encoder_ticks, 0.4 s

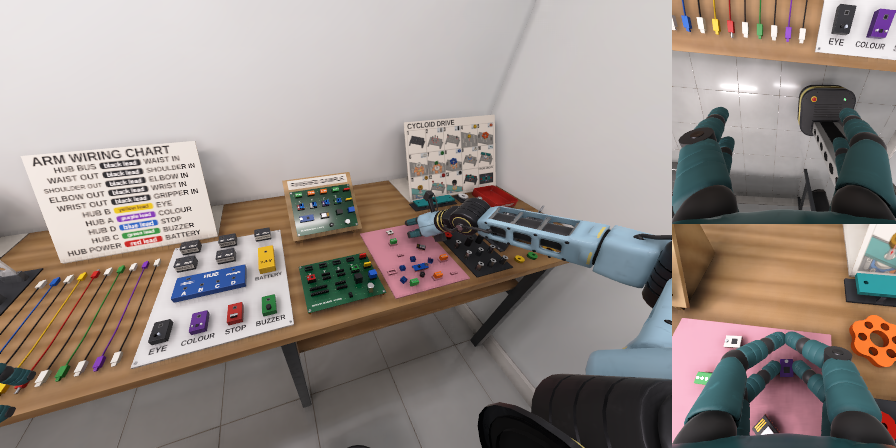R joints 111 85 -128 99 -107 28 -69, 566 -459 832, 72 4 -70, 5 -100 0, 0, tips 19 -5 131, 19 8 131, -19 17 132, -19 -11 131. L joints 101 90 -74 125 -74 112 -52, 333 359 991, 0 0 -100, 0 -100 0, 112, tips 19 66 131, 19 -66 131, -19 -66 131, -19 66 131. Torso joints 590. Base. Camera 131 -30 1302, 72 -27 -63, -35 -94 0
3305,3016,592,3174,831,2366,1267,0,19,-5,131,19,8,131,-19,17,132,-19,-11,131,3201,3071,1201,3470,1209,3320,1458,112,19,66,131,19,-66,131,-19,-66,131,-19,66,131,590,0,0,2048

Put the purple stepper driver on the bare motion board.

3313,3024,601,3182,840,2381,1259,0,19,-2,130,19,3,130,-19,8,130,-19,-5,130,3202,3072,1202,3471,1210,3321,1459,112,19,66,131,19,-66,131,-19,-66,131,-19,66,131,590,0,0,2048
